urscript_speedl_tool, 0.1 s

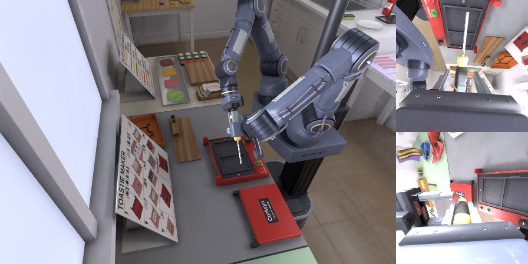R 134 628 686, 14 71 -69, -15 71 69, 29. L 141 615 663, -15 71 69, -98 0 -21, 56. Base. Camera 1691, -1 69 73, 100 1 0

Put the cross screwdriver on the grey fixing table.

speedl(in_tool([0.000, 0.000, 0.000, 0.00, 0.00, 0.00]), a=5) # right
rq_move(254) # right
speedl(in_tool([0.003, -0.005, 0.065, 0.00, 0.00, 0.00]), a=5) # left
rq_move(125) # left
set_base([0.000, 0.000, 0.00])
